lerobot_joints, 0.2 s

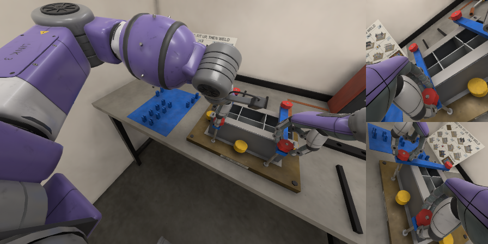R joints 145 53 -116 119 89 -43 20, 489 -103 144, -1 1 -100, 68 74 0, 31, tips 15 26 125, 24 71 125, 6 72 126, -10 41 66. L joints 135 43 -102 127 60 -80 89, 488 92 146, 0 1 -100, -100 -2 0, 31, tips 15 -24 124, 24 -70 126, 6 -71 126, -10 -40 66. Torso joints 377. Base. Camera 172 42 436, 60 36 -71, 52 -85 0
{"right_j1.pos": 145.3, "right_j2.pos": 53.0, "right_j3.pos": -116.0, "right_j4.pos": 118.8, "right_j5.pos": 88.8, "right_j6.pos": -42.6, "right_j7.pos": 20.3, "right_grip.pos": 32, "right_thumb_x.pos": 15.0, "right_thumb_y.pos": 25.8, "right_thumb_z.pos": 124.8, "right_index_x.pos": 24.0, "right_index_y.pos": 71.2, "right_index_z.pos": 125.2, "right_middle_x.pos": 6.3, "right_middle_y.pos": 72.0, "right_middle_z.pos": 126.0, "right_ring_x.pos": -9.8, "right_ring_y.pos": 40.5, "right_ring_z.pos": 66.0, "left_j1.pos": 135.2, "left_j2.pos": 42.7, "left_j3.pos": -101.5, "left_j4.pos": 126.9, "left_j5.pos": 60.4, "left_j6.pos": -80.4, "left_j7.pos": 89.3, "left_grip.pos": 33, "left_thumb_x.pos": 14.8, "left_thumb_y.pos": -24.5, "left_thumb_z.pos": 124.5, "left_index_x.pos": 24.1, "left_index_y.pos": -70.4, "left_index_z.pos": 126.0, "left_middle_x.pos": 5.8, "left_middle_y.pos": -71.1, "left_middle_z.pos": 125.8, "left_ring_x.pos": -9.8, "left_ring_y.pos": -40.3, "left_ring_z.pos": 66.0, "t1.pos": 376.8, "forward.pos": 0.0, "left.pos": 0.0, "turn_left.pos": 0.0}

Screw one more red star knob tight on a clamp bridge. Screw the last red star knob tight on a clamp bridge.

{"right_j1.pos": 146.7, "right_j2.pos": 52.4, "right_j3.pos": -117.0, "right_j4.pos": 121.7, "right_j5.pos": 80.2, "right_j6.pos": -44.7, "right_j7.pos": 35.9, "right_grip.pos": 13, "right_thumb_x.pos": 17.5, "right_thumb_y.pos": 51.3, "right_thumb_z.pos": 115.3, "right_index_x.pos": 22.0, "right_index_y.pos": 52.4, "right_index_z.pos": 120.7, "right_middle_x.pos": 5.8, "right_middle_y.pos": 55.3, "right_middle_z.pos": 119.9, "right_ring_x.pos": -9.8, "right_ring_y.pos": 40.5, "right_ring_z.pos": 63.1, "left_j1.pos": 136.0, "left_j2.pos": 45.4, "left_j3.pos": -102.6, "left_j4.pos": 127.2, "left_j5.pos": 61.0, "left_j6.pos": -74.0, "left_j7.pos": 80.7, "left_grip.pos": 13, "left_thumb_x.pos": 17.3, "left_thumb_y.pos": -50.4, "left_thumb_z.pos": 115.5, "left_index_x.pos": 21.6, "left_index_y.pos": -52.0, "left_index_z.pos": 120.5, "left_middle_x.pos": 5.9, "left_middle_y.pos": -54.2, "left_middle_z.pos": 119.2, "left_ring_x.pos": -9.8, "left_ring_y.pos": -40.3, "left_ring_z.pos": 63.0, "t1.pos": 376.0, "forward.pos": 0.0, "left.pos": 0.0, "turn_left.pos": 0.0}
